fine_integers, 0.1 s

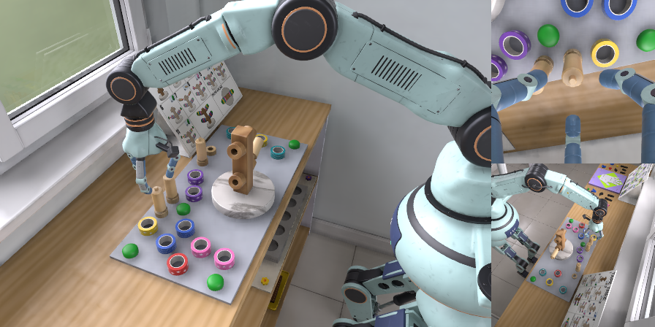R 611 163 134, -1 0 -100, 68 73 -1, 61, tips 0 -38 146, 33 19 147, -34 19 147. Base. Camera 147 674 708, 31 -71 -63, -92 -40 -1
61063,16252,13392,-11453,-29165,45,6067,0,-3792,14630,3309,1940,14686,-3362,1922,14668,0,0,0

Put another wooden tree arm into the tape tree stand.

61063,16253,11592,-11450,-29161,45,5146,0,-3451,14630,2875,1678,14686,-2923,1747,14668,0,3,0
